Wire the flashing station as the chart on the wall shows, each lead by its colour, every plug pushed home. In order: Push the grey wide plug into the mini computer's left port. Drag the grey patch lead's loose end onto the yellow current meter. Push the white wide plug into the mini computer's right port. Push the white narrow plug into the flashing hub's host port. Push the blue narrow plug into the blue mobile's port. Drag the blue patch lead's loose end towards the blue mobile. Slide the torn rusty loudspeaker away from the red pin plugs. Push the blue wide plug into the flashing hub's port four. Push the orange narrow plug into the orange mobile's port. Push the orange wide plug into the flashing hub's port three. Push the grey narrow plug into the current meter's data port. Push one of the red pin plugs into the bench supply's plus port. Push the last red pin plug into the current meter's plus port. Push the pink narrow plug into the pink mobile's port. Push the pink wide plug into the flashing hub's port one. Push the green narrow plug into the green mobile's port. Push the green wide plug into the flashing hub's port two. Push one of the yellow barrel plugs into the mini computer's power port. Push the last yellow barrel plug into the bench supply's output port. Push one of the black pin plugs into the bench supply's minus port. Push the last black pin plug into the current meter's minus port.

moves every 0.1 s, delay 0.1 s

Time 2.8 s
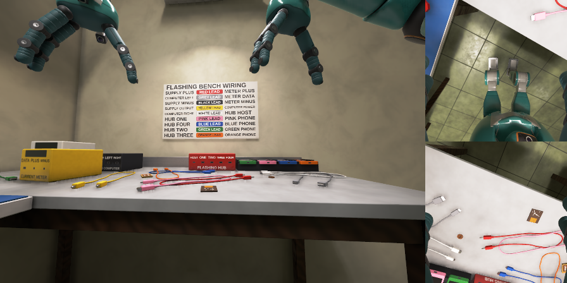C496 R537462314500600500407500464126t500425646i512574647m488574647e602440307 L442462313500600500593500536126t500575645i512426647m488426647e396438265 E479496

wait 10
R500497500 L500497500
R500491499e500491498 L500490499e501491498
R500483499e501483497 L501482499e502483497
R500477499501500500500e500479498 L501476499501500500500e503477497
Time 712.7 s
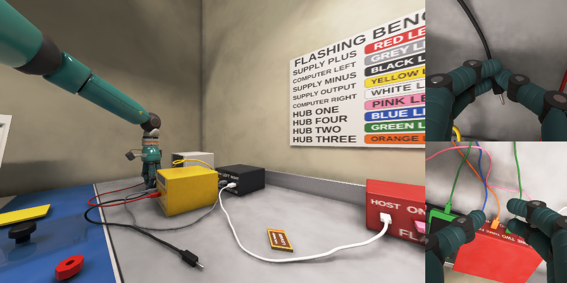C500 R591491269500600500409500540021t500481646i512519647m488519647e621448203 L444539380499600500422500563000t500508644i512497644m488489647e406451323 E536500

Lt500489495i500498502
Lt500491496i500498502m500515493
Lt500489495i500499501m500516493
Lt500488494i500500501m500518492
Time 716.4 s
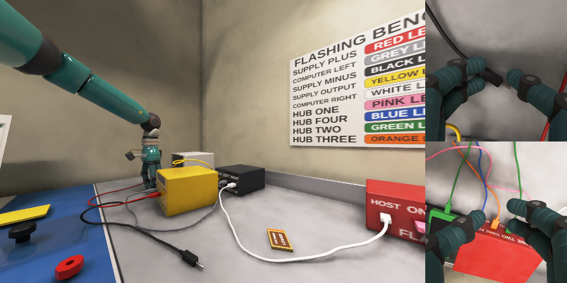C500 R591491269500600500408500540021t500481646i512519647m488519647e621448203 L444538380499600500423500563020t500519645i512482647m488481647e406451322 E536500

L500490500500497500500
L500490500500494500500
L500489501500491500500
L500490501500490500500
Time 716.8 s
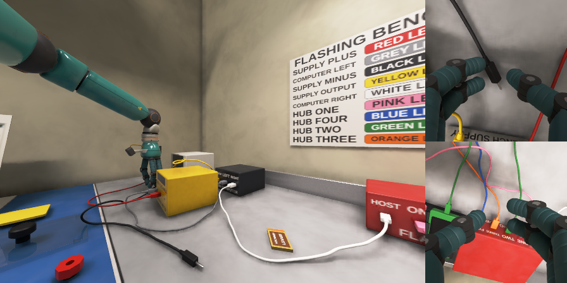C500 R591491269500600500408500540021t500481646i512519647m488519647e621448203 L444535380500600500419500559021t500519645i512481647m488481647e405450321 E536500

L500492500500492500500
L500495500500495500500
hold
hold
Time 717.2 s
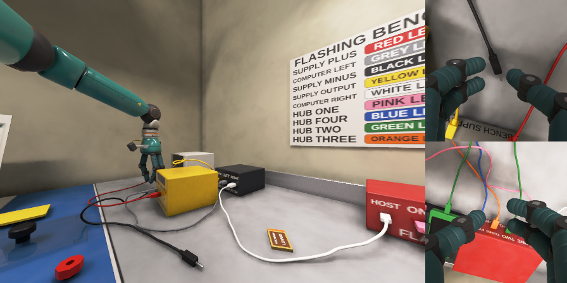C500 R591491269500600500408500540021t500481646i512519647m488519647e621448203 L444531380500600500413500549021t500519645i512481647m488481647e404450321 E536500

L500504500500495500500
L501508500500490500500
L501511500500487500500
L501512500500485500500
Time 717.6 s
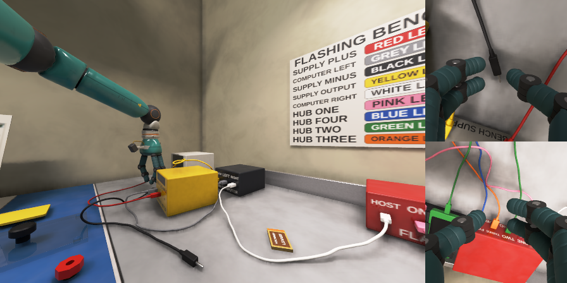C500 R591491269500600500408500540021t500481646i512519647m488519647e621448203 L444533380500600500409500542021t500519645i512481647m488481647e405450321 E536500

L501511500500488500500
L501510500500492500500
L500509500
L500507500
